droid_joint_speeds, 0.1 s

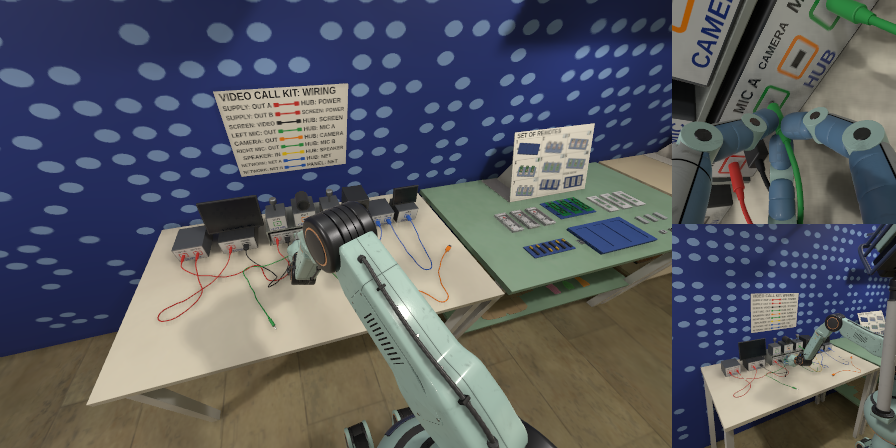R joints -21 58 93 -152 46 -14, 687 193 38, 91 0 -41, -41 0 -91, 5, tips 0 -13 148, 8 2 142, -9 3 143. Torso joints 277. Base. Head -14 44. Camera 50 190 731, 70 -17 -69, -24 -97 0

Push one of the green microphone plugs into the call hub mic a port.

[0.02, 0.04, -0.17, 0.04, -0.12, -0.07, 0.99, 0.000, -0.010, -0.010, 0.000, 0.000, 0.000, 0.000, 0.000, 0.000, 0.000, 0.000, 0.000, 0.00, 0.00, 0.00]
